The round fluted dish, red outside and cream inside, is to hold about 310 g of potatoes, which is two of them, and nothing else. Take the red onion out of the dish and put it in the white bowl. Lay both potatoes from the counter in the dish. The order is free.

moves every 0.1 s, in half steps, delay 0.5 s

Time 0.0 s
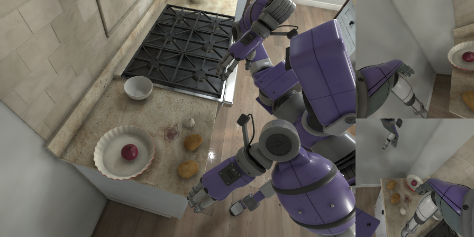C556 R559615381500600500413500450096t515488623i521606624m504606625r487607622e581615451 L528627282500600500587500550096t515512623i521394624m504394625r487393622e596610243

hold
R500494500e493498500 L500494500
R503482501e481490496 L501480502e492502506
R504468502498500501500e478476496 L502462503498500501500e486500512
R502454503e486460500 L503450501e488486515
R502444503499500503500e498446501 L503438501499500503500e497468517
R503444501e504444502 L503442501e500466517
R503454501e505450504 L503452501e503468515
R503458501e503454505 L501456502e506466515
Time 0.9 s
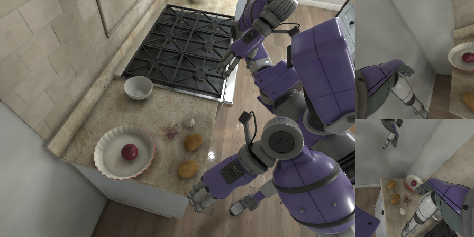C556 R560613381500600500414500450096t515488623i521606624m504606625r487607622e580614451 L529624282500600500587500550096t515512623i521394624m504394625r487393622e595609244

R500460500e504456507 L501460502498500501500e508466516
R500460500e510454508 L501460502e510468518
R502460499e514452510 L500460500e511470519
R500460500e517450510 L499464498e511472524
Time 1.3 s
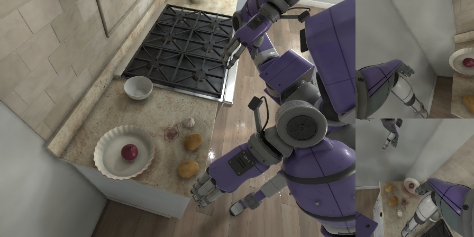C556 R560601382498600499414498450096t515488623i521606624m504606625r487607622e579604451 L529611283498600500587502550096t515512623i521394624m504394625r487393622e594604247

R496466498e518450512 L496474498501500497500e515478526
R492482496501500497500e514460510 L493492497e512492525
R491498494e505478504 L492506496502500496500e503508519
Re497496499 L495512496e497516507
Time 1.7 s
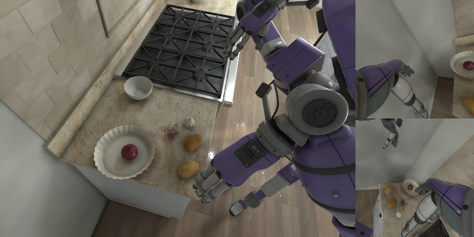C556 R560592382499600499414498450096t515488623i521606624m504606625r487607622e581594452 L530602283498600499587502550096t515512623i521394624m504394625r487393622e596597250

R497502499500500500500
hold
hold
R503498501
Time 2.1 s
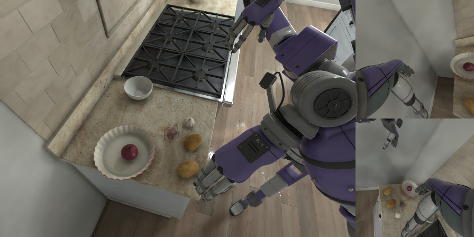C556 R560586381500600500413500450096t515488623i521606624m504606625r487607622e585583455 L529597283499600499587501550096t515512623i521394624m504394625r487393622e598592256

R499498498
R492498498496502498500
R483498497489502495500
R477500494486504493500e487518499
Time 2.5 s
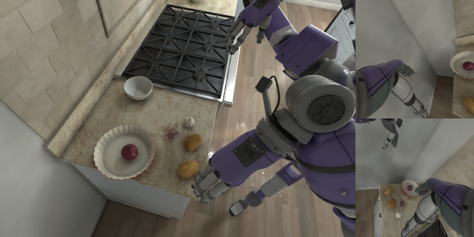C556 R559587381500600500414500450096t515488623i521606624m504606625r487607622e584583454 L528599282501600500587499550096t515512623i521394624m504394625r487393622e598594257

R468500492484504491500e487518499
R458500492480506489500e481524496
R449504489478508486500e475530495
R439510486474510484500e469534490
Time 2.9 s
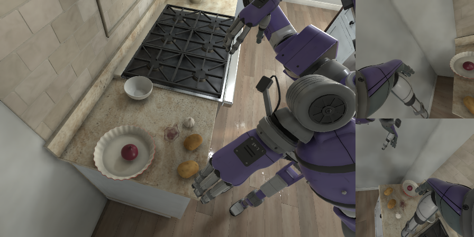C556 R558587381501600498413500451096t515488623i521606624m504606625r487607622e584583454 L528599282501600500587499550096t515512623i521394624m504394625r487393622e598594257

R430516482473510482500e464538486
R422520478474510479500e464538486
R415530471475512478500e460540481
R412542466478514479500e452540472
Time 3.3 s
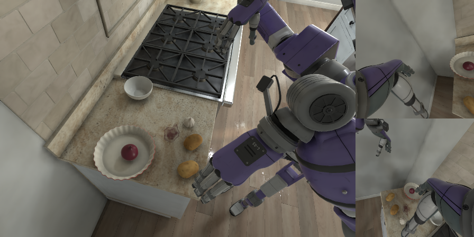C556 R551587379509598484411500454096t515488623i521606624m504606625r487607622e580588454 L529599282500600500587500550096t515512623i521394624m504394625r487393622e598594257

R406552457480516477500e451542468
R406562450483516478500e454534464
R409574444487514477500e453532459 L500500500
R410586435493514478500e450530452
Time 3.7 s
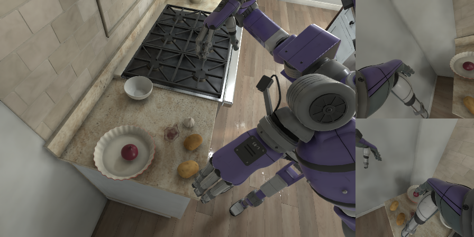C556 R536591374521591465409506459096t515488623i521606624m504606625r487607622e573595452 L528599282500600500587499550096t515512623i521394624m504394625r487393622e598594257

R413600429498516479500e447528444
R423602429504516485500e455520444
R431610426508514487500e457516440
R439608428512512492500e459510436
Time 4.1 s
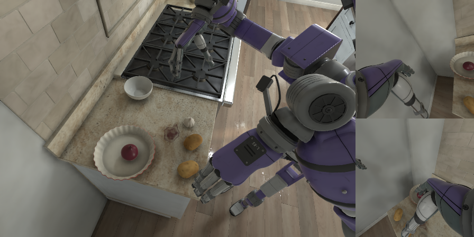C556 R517602364532581451407517468096t515488623i521606624m504606625r487607622e563604445 L528599282500600500587500550096t515512623i521394624m504394625r487393622e598594257

R447612432518510498500e461506435
R450608440523510501500e465500434
R455600451526510506500e468494435
R456590460527506511500e473490436
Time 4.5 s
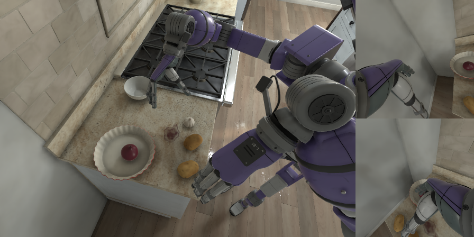C556 R499623349538576447408531477096t515488623i521606624m504606625r487607622e552610433 L528599282500600500587500550096t515512623i521394624m504394625r487393622e598594257

R458580470527504515500e477488438
R455566480527504518500e482484442
R456552489526504521500e485482445
R453540495527502523500e487480449
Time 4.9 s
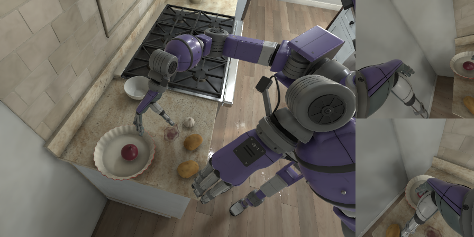C556 R487647336537581455407536488096t515488623i521606624m504606625r487607622e543611419 L528599282501600500587499550096t515512623i521394624m504394625r487393622e598594257

R454528500526500524500e490480453
R456518503523500523500e494480458
R460506505519498521500e496480466
R464502507517498518500e497484471
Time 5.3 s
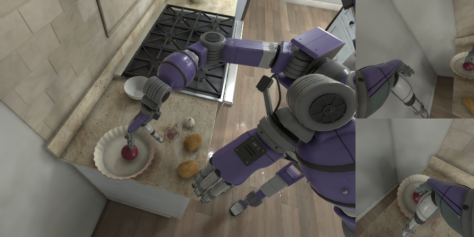C556 R478663331527592472404528497096t515488623i521606624m504606625r487607622e538609405 L528599282500600500587500550096t515512623i521394624m504394625r487393622e598594257

R468498507516498516500e498488475
R475492505512500514500e499488481
R483494504507500510500e501490487
R489496502504500507500
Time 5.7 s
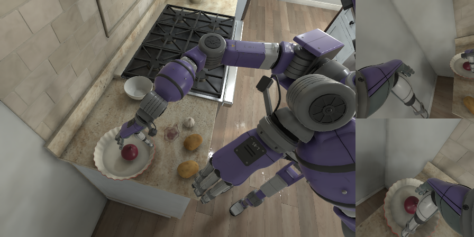C556 R468668332512599489401512501096t515488623i521606624m504606625r487607622e536605395 L528598282500600500587500550096t515512623i521394624m504394625r487393622e598594257

hold
hold
hold
hold
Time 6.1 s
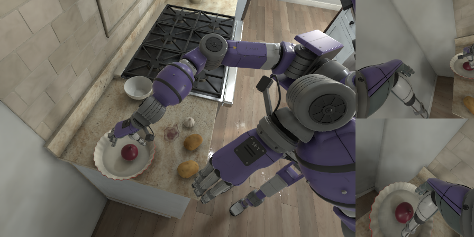C556 R461668334502600499400502500096t515488623i521606624m504606625r487607622e535602389 L528599282500600500587500550096t515512623i521394624m504394625r487393622e598594257

R498520501t500502501i500498501m500498500r500498500
R497542502t500505501i500495501m500495500r500495500
R496566501t500504501m500495500r500495500
R496574501t500506501i500497501m500499500
R500574500500498500500t500501500i500499500m500498500
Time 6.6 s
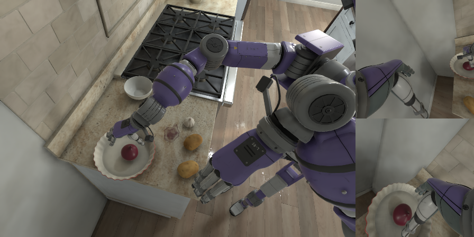C556 R460668334500600500400500500096t515488623i521606624m504606625r487607622e535601388 L528599282501600500587499550096t515512623i521394624m504394625r487393622e598594257

R500562500r500499500
R500544500
R500530500
R500514500
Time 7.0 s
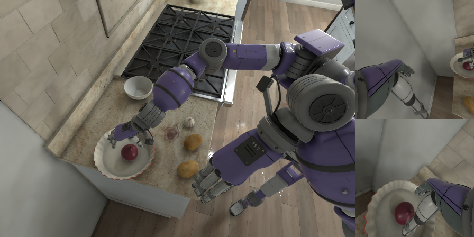C556 R460675334500600500400500500094t515492624i521601625m504602625r488602622e535605386 L528599282500600500587500550096t515512623i521394624m504394625r487393622e598594257

hold
R500500500
hold
Rt500504500i500497500m500497500r500497500
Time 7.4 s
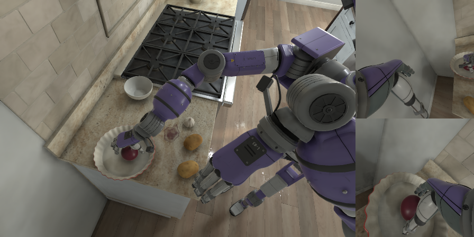C556 R460689334500600500400500499091t515493624i521600625m504600625r488601622e536613383 L528599282500600500587500550096t515512623i521394624m504394625r487393622e598594257

R500502500t500509500i500492500m500492500r500492500
R500504500t500513500i500488500m500488500r500488500
Rt500512500i500489500m500488500r500488500
Rt500513500i500488500m500488500r500488500
Rt500501500i500503500m500488500r500489500
Rt500509500i500498500m500499500r500498500
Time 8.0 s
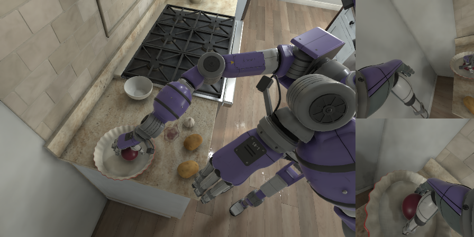C556 R460690334500600500400500499090t515494624i521599625m504600625r488600622e536614382 L528599282500600500587500550096t515512623i521394624m504394625r487393622e598594257

Rt500519499i500493500m500499499
R500496500t500526498i500487500m500498499
R500482500t500523498m500494499r500499500
R498464501i499486499m500491499r500495500
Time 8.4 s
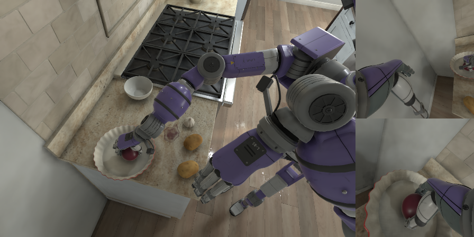C556 R459691334500600500400500499065t515506624i521586625m504587625r488585622e536614382 L528599282500600500587500550096t515512623i521394624m504394625r487393622e598594257

R500444500
R501428504499502498500t501522497
R500418524499510498500r500496499
R499422552500520500500
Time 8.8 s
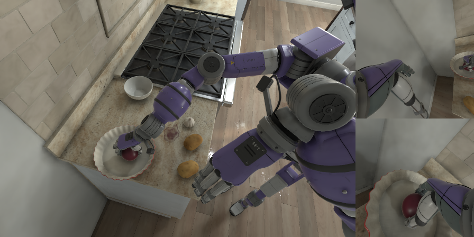C556 R460691334500600500400500499064t515509624i521587626m504588625r488583622e536614382 L528599282500600500587500550096t515512623i521394624m504394625r487393622e598594257

R498450579500526500500
R500480599502526499500i500488499m501493499r501498500
R499496612502526499500
R496498609500526500500
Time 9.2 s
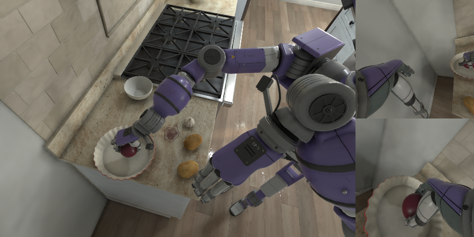C556 R460680334500600500400500500063t515508625i521586625m503587625r487581622e535608386 L528599282500600500587500550096t515512623i521394624m504394625r487393622e598594257

R499500609499528498500
R499500609500528500500e517494554
R498500610502526499500e516494549
R496500609502526499500e520498547
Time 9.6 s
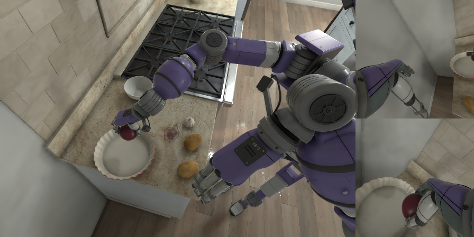C556 R459669350500600500401500517063t516508624i521586625m504587625r487581621e536601398 L528599282500600500587499550096t515512623i521394624m504394625r487393622e598594257

R499502609502526499500e518502544
R498496608500526500500
R499500609500528500500
R500502607500528500500
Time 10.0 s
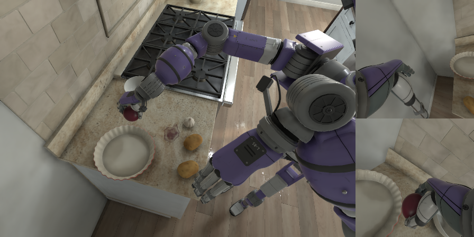C556 R459669373500600499407500536063t516508624i521586625m504587625r488581621e540601411 L528599282500600500587500550096t515512623i521394624m504394625r487393622e598594257

R498508600500526500500
R498514590502526499500
R499516570502522499500
R499516549501516502500
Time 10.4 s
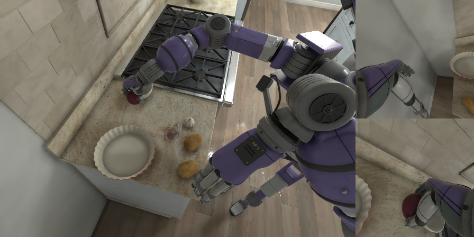C556 R459669397500600500415500553063t516508624i521586625m504587625r488581621e544601420 L528599282500600500587500550096t515512623i521394624m504394625r487393622e598594257

R500510524501510502500
hold
R499500498
hold
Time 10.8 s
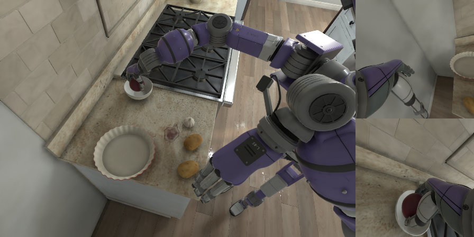C556 R459671418501600499427501569063t516508624i521586625m504587625r488581621e546603425 L528599282500600500587500550096t515512623i521394624m504394625r487393622e598594257

hold
R500516500
R500534500t499523497r500496500
R499552498500498500500
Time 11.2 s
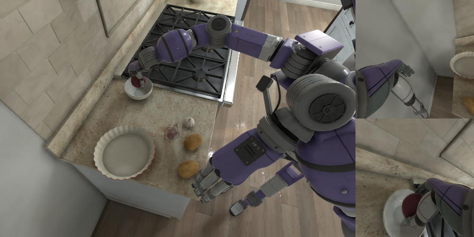C556 R459674425500600500433500575063t516508624i521586625m504587625r488581621e546604425 L528599282500600500587500550096t515512623i521394624m504394625r487393622e598594257

R499562498
R500556500
R500542500
R499526498
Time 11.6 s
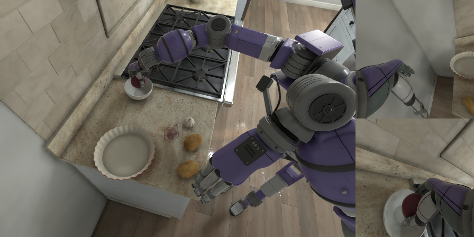C556 R459675425500600500433500575063t516508624i521586625m504587625r488581621e546605425 L528599282500600500587500550096t515512623i521394624m504394625r487393622e598594257

R500516500
hold
hold
hold
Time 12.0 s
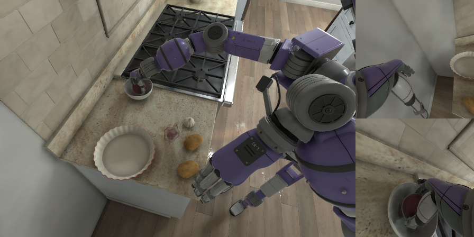C556 R459687425500600500433500574063t515508624i521586625m504587625r487581622e544610421 L528599282500600500587500550096t515512623i521394624m504394625r487393622e598594257

Rt500518499i499491500m500495500r500498500 L508500490e512494485
R500496500t500506500i500497500m500498500r500499500 L518500476e526488470
R500484500t500499500i500501500m500501500r500501500 L531500460e542484455
R500468500t500499500i500501500m500501500r500501500 L540500451e555478446
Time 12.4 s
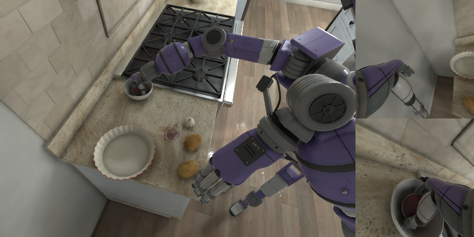C556 R458691424500600500433500574063t515508624i521586625m504587625r487581622e543612419 L528599282500600500587500550096t515512623i521394624m504394625r487393622e598594257

R502448499t500499500i500502500m500502500r500502500 L549502440e570474436
R505430497t500499500i500502500m500502500r500503500 L555500431e582470435
R519422482500502500500t500494500i500505500m500505500r500508500 L557500427500500500500e583480441
R536424464500504500500t500494500i500506500m500505500r500511500 L555500431e574498452
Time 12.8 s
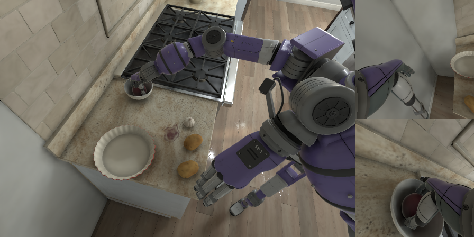C556 R458691424500600500433500574064t515507624i521586625m504587625r487581622e543612420 L530599280501600500587499550096t515512623i521394624m504394625r487393622e600593254

R554450441500506500500i500504500m500503500 L549502437
R569480427499506498500e516482523 L542502448
R577498421499506498500e509488513 L529500461
R577502421499506498500 L521500474500500500500
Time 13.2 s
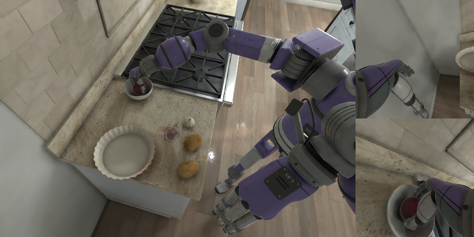C556 R459681424500600500433500574068t515505624i521588625m504589625r487583622e545607424 L540599268500600500587500550096t515512623i521394624m504394625r487393622e614588241

R579502417499506498500 L513498487
R578504418501506497500
R578502416501506497500
R576504420 L497500499
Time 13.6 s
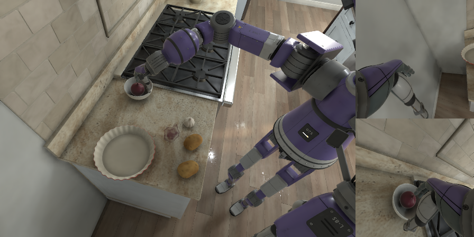C556 R469670413499600500435500576079t515500624i521594625m504594625r487594622e550601430 L550599254500600500587500550096t515512623i521394624m504394625r487393622e627589232

R578504418499504498500e479492466
R581502416499506498500
R578500418501506497500
R579504420501506497500
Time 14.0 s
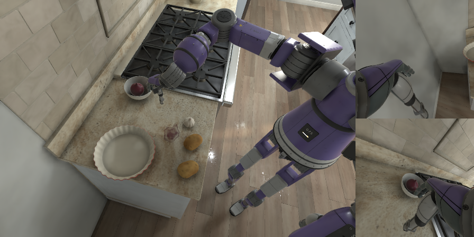C556 R486669396499600500439499579079t515499624i521594625m504594625r487594622e550600430 L553599251500600500587500550096t515512623i521394624m504394625r487393622e631590231

R578508418499506498500 L500500500
R577512421499506498500
R570524428501506497500e474508423
R559534438501506497500e478504421
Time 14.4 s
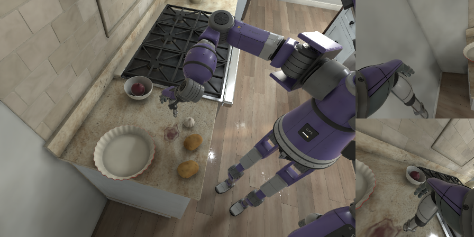C556 R502669378499600500442499581079t515499624i521594625m504594625r487594622e546599424 L553599251500600500587500550096t515512623i521394624m504394625r487393622e631589231

R542538455e485500435
R529536471499504498500e490504453
R513520487
R507510496
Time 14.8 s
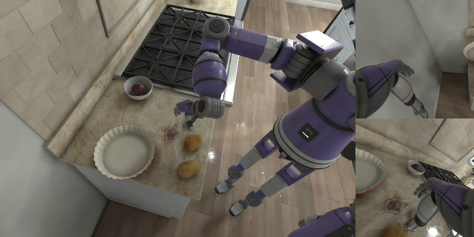C556 R518670362499600500445500584079t515499624i521594625m504594625r487594622e540600411 L553599251500600500587500550096t515512623i521394624m504394625r487393622e631589231

hold
R500500500
R498504501t500498500i500502500m500503500r500502500
R498522501
